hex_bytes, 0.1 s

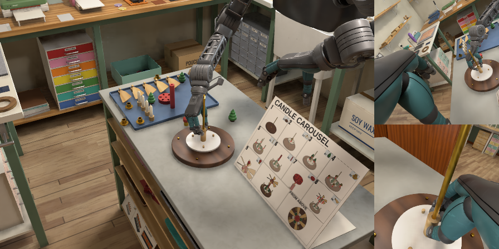R 53 872 1179, 26 93 -25, -59 -5 -81, 17, tips 15 29 124, 24 63 126, 6 60 125, -10 42 57. L 249 496 839, -14 98 11, 77 18 -61, 96, tips 15 12 123, 21 -106 124, 4 -106 125, -13 -107 122. Base. Camera 956, 0 58 81, 100 1 0

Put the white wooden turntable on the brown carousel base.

8038087DA800800800A887FF7B67FF7FF84B7FF8008588058007F4832800800800800800800000800800800800800800800800800800800800800800800
